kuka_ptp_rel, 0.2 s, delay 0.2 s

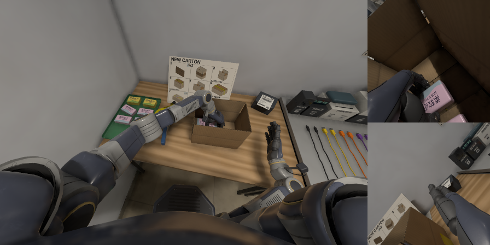R joints 63 -16 -2 101 92 -67 -5, 409 -326 933, 73 68 0, 68 -73 0, 29, tips 55 104 75, 26 143 96, 5 153 102, -18 145 97, -40 123 85. L joints -16 60 -56 33 75 -65 -60, 508 -151 797, -2 11 -99, 10 99 10, 46, tips 15 -16 124, 21 -78 125, 4 -78 125, -12 -77 121, -28 -76 109. Torso joints 587. Base. Head 3 56. Camera 104 3 1436, 56 3 -83, 6 -100 0

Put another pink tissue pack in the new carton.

R: GRIP(29.2)
L: GRIP(31.7)
L: SET_thumb({thumb_x -0.2, thumb_y 21.9, thumb_z 6.0})
L: SET_index({index_x 0.5, index_y -9.7, index_z 2.5})
L: SET_middle({middle_x -0.3, middle_y -5.6, middle_z 1.4})
L: SET_ring({ring_x 0.3, ring_y -1.5, ring_z 0.0})
